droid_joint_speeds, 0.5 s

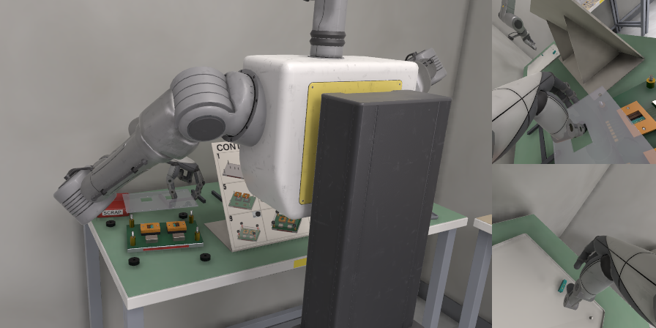R joints 71 78 -101 68 -112 59 -80, 600 -663 80, 0 0 -100, 18 -98 0, 19, tips 16 26 122, 17 75 123, 7 47 80, -11 44 71. L joints 40 33 -36 105 80 -85 -41, 562 75 84, -3 0 -100, 17 99 -1, 41, tips 14 -20 134, 25 -78 135, 6 -78 135, -11 -47 60. Torso joints 815. Base. Camera -638 564 589, 83 -48 -30, -49 -87 4

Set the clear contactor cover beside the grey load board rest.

[0.00, 0.00, 0.00, 0.01, 0.00, 0.00, 0.01, 0.81, 0.000, 0.000, 0.000, 0.000, 0.000, 0.000, 0.000, 0.000, 0.000, 0.000, 0.000, 0.000, 0.33, -0.31, -0.08, -0.65, -0.10, 0.12, -0.05, 0.74, -0.002, 0.000, 0.000, 0.000, 0.000, 0.000, 0.000, 0.000, 0.000, 0.000, 0.000, 0.000, 0.000, 0.000, 0.000, 0.000]
